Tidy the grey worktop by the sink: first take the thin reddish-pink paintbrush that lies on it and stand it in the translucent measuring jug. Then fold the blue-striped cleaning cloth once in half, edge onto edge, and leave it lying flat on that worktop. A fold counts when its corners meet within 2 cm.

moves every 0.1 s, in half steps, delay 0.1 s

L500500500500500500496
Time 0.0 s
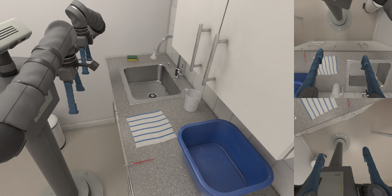C539 R434618394500600500510500400124e424577314 L427619462500600500490500599124e427590538

R499498491500502500500 L503506493
R498492478500506500500 L510514485501500497485e503494493
R496484451500514500500 L522532466501498495500e515496479
R493474422500522500500 L534550447502496492484
R491466398500530500500 L546568428503496489500
R489460381500534500500 L553580417503496486488
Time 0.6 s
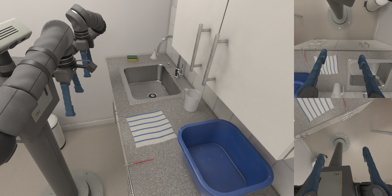C539 R434616387500600500504500400124e420577309 L430623458502600501489499599097e429590535

R489458372500536500500 L556586411503496486500
R487456370498538501500 L558588410502494485487
R487456370498538501500e384492434 L559588409501494486500
R487456370498538501500e380488444 L559588409500494484487
R488460379498536501500 L559588409500494484500
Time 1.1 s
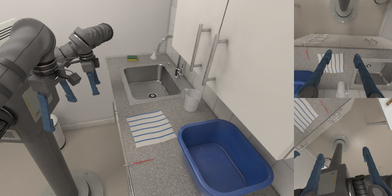C539 R432608362500600501479501402124e401578292 L441640441511599504485498599073e442594519

R490464394498530501500 L560588406501494483487
R493474422497522499500 L561588407502496485500e543542404
R495484452497514499500 L560588406502496485489
R499492475 L561586407501496483500
L563586406500496484491
